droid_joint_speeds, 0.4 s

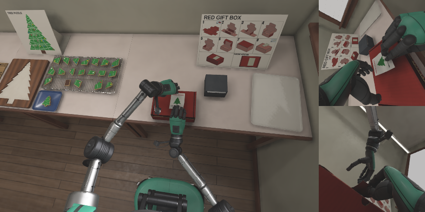R joints 21 15 -45 95 85 45 -79, 592 -34 918, 96 -1 -29, 29 6 96, 0, tips 16 40 124, 21 50 126, 4 51 125, -13 46 121, -28 49 109. L joints 75 12 -53 63 55 -71 -37, 667 20 931, 27 25 -93, -37 92 13, 70, tips 15 -5 124, 21 -90 125, 4 -89 125, -12 -90 122, -28 -91 109. Torso joints 237. Base. Camera 267 -93 1764, 36 16 -92, 13 -98 -12

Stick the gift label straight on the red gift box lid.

[0.00, 0.00, 0.00, 0.00, 0.00, 0.00, 0.00, 0.99, -0.003, 0.000, 0.000, 0.000, 0.000, 0.000, 0.000, 0.000, 0.000, 0.000, 0.000, 0.000, 0.000, 0.000, 0.000, 0.00, -0.08, -0.02, -0.07, -0.04, 0.04, 0.02, 0.27, 0.000, 0.000, 0.000, 0.000, 0.000, 0.000, 0.000, 0.000, 0.000, 0.000, 0.000, 0.000, 0.000, 0.000, 0.000, 0.000, 0.000, 0.000, 0.000]
